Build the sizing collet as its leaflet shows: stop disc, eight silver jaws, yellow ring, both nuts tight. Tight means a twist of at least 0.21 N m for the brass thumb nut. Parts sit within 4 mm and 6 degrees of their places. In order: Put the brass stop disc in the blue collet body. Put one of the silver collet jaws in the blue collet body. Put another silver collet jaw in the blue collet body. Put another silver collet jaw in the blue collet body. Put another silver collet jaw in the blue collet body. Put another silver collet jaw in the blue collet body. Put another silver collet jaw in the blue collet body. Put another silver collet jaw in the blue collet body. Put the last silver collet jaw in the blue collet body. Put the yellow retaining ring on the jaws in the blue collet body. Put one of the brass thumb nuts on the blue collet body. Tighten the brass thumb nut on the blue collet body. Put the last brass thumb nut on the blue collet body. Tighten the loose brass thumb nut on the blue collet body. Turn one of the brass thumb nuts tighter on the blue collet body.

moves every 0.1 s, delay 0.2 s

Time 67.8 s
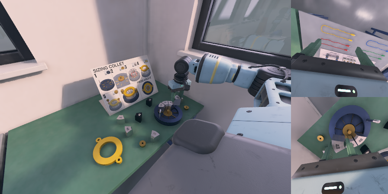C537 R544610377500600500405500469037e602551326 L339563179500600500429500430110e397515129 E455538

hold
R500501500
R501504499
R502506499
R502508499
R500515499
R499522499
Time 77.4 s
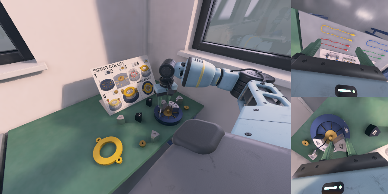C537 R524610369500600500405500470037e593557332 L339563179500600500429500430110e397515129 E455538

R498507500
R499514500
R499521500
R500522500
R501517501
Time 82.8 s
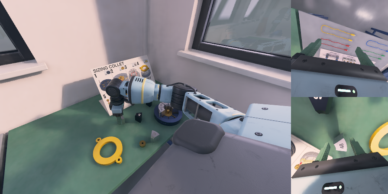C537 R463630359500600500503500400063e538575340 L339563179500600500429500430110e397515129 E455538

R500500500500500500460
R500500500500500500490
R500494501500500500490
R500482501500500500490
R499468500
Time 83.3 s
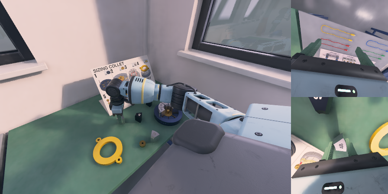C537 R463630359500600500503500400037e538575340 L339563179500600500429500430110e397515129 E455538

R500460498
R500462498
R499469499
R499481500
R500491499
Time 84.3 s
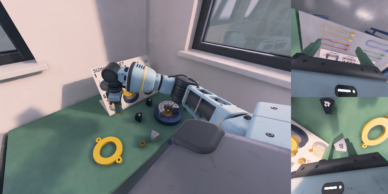C537 R463610358500600500503500400037e538567342 L339563179500600500429500430110e397515129 E455538

R533477503500506500500e531488506
R545486501500512500500e543494503
R552492502500514500500e550496500
R554495504499513500500
R556499504499512499500
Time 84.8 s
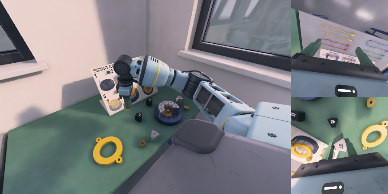C537 R481602359500600501489501401037e555563343 L339563179500600500429500430110e397515129 E455538

R554500504500512500500
R554500504500512500500
R554499504499512500500
R550499504499511500500
R543500503500509499500
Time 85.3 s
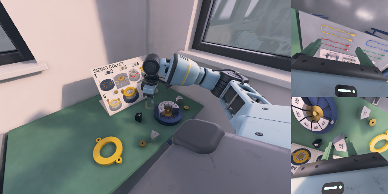C537 R511602361500600500467500406037e584559337 L339563179500600500429500430110e397515129 E455538

R533499502500507499500
R524499501500505500500
R517504501500504500500
R513511500500503500500
R507517500
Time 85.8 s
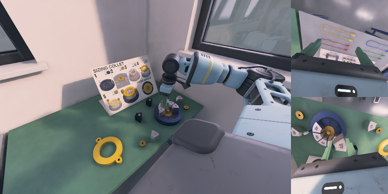C537 R528603362500600500455500411037e597553330 L339563179500600500429500430110e397515129 E455538

R503518500
R500512500
hold
hold
hold
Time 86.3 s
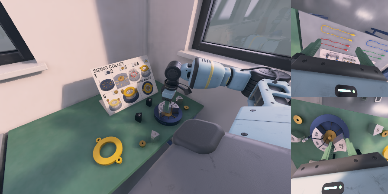C537 R529610362500600500454500411037e599553329 L339563179500600500429500430110e397515129 E455538

hold
R499501499
R499504499500501500500
R499506499
R499507499
R499514500
R500521501
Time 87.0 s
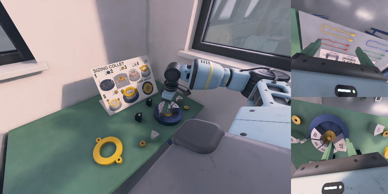C537 R529613362500600500453500412037e599554329 L339563179500600500429500430110e397515129 E455538

R500522502
R501518503
R502514502
R502510500
R500505500
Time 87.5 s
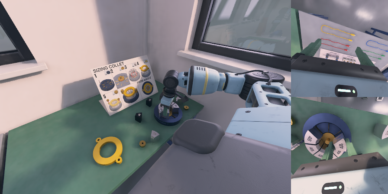C537 R529623363500600500453500412037e598556329 L339563179500600500429500430110e397515129 E455538

R500501500
hold
hold
R500501500500500500514
R500501500500500500512
hold
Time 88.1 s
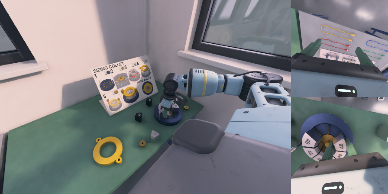C537 R529626363500600500453500412037e598557329 L339563179500600500429500430110e397515129 E455538

hold
hold
hold
R499486500
R498471498500500500515
R493462491500501500500
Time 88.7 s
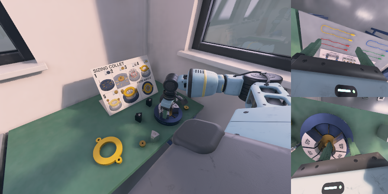C537 R529625363500600500453500412049e598557329 L339563179500600500429500430110e397515129 E455538

R488462482500502500500
R481474469500504500500
R476490459500505499500
R472498453499505500500e485507509
R472502452499505500500e481508511
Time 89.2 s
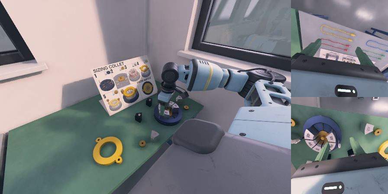C537 R521609351500600500449500414064e596555331 L339563179500600500429500430110e397515129 E455538

R474512456500505500500
R478522464500504500500
R487525478
R496524490
R500514497
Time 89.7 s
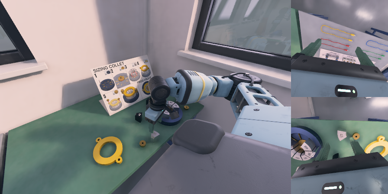C537 R509616330500600500443501418064e586562335 L339563179500600500429500430110e397515129 E455538

hold
hold
hold
hold
R500511500500501500500
R501522499
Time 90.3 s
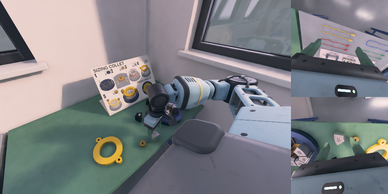C537 R509620330500600500443500418064e586563335 L339563179500600500429500430110e397515129 E455538

R501524500
R500519501
R500512500
hold
R500500500
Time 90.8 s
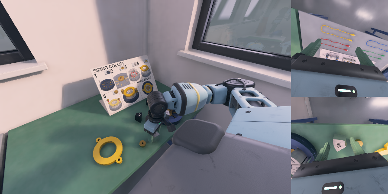C537 R509630330500600500442500419064e586566334 L339563179500600500429500430110e397515129 E455538

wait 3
R500500500500500500460
R500500500500500500460
R500500500500500500460
R500500500500500500460
R500500500500500500490
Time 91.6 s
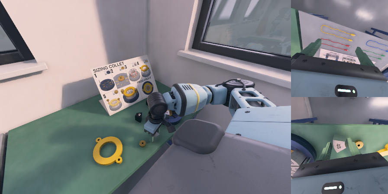C537 R509630330500600500442500419038e586566334 L339563179500600500429500430110e397515129 E455538

R500500500500500500490
R500498500500500500490
R499488501
R499475501
R500464501
R501459500
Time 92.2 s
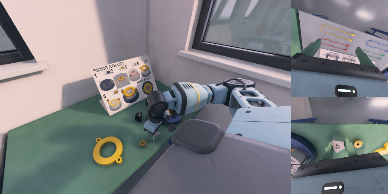C537 R509625330500600500442500419037e586565335 L339563179500600500429500430110e397515129 E455538

R501464500
R500475499
R500487499
hold
R500498500
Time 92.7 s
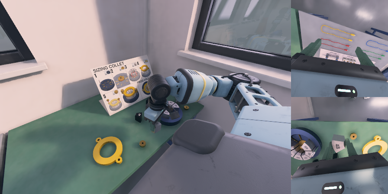C537 R510610330500600500442500419037e586561335 L339563179500600500429500430110e397515129 E455538

hold
R500497501
R502489507
R506481514500502500500
R510482519500513500500
R514487523500524500500
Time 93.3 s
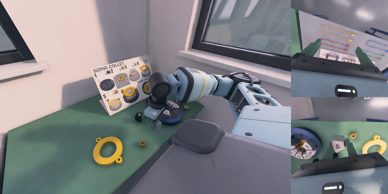C537 R510608331500600500442500418037e587560335 L339563179500600500429500430110e397515129 E455538

R516492524500528500500
R518494525500529500500
R521497528500531500500
R524498532500533500500
R527498532500534500500
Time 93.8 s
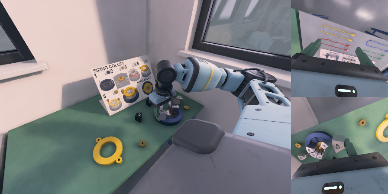C537 R518602343500600499415500448037e594555332 L339563179500600500429500430110e397515129 E455538

R530497530500535499500
R532498528501536499500
R531501526501535500500
R528506522500532500500
R522510517500526500500
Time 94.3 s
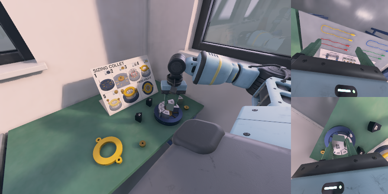C537 R535601361500600500401500517037e604549325 L339563179500600500429500430110e397515129 E455538

R515515511500515500500
R508517506
R504511502
hold
hold
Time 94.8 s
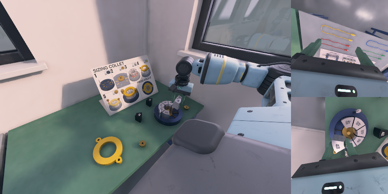C537 R543609367500600499411500546037e606547323 L339563179500600500429500430110e397515129 E455538

hold
hold
R501502500
R501506500
R502509500
R501512499
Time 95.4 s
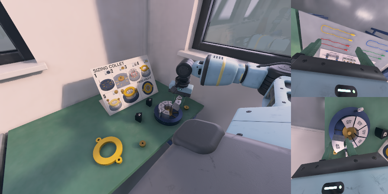C537 R544611367500600500411500546037e606547323 L339563179500600500429500430110e397515129 E455538

R500518499
R500522500
R500522501
R499517501
R499514500
